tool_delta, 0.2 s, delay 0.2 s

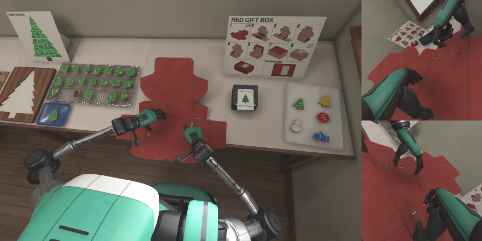R -64 915 276, -4 99 12, -36 -13 92, 29, tips 16 17 107, 16 78 107, 6 44 75, -10 40 66, -21 39 60. L -234 919 367, 15 98 15, -80 21 -56, 80, tips 15 1 124, 21 -94 126, 4 -94 126, -12 -95 122, -27 -94 107. Base. Camera 1764, -11 92 38, 99 12 0

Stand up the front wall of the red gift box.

R539502500490493528501t500500500i500500500m500500500r500500499l501500500 L503501499492507519499t500500500i500500500m500500500r500500500l500499500 B500500500
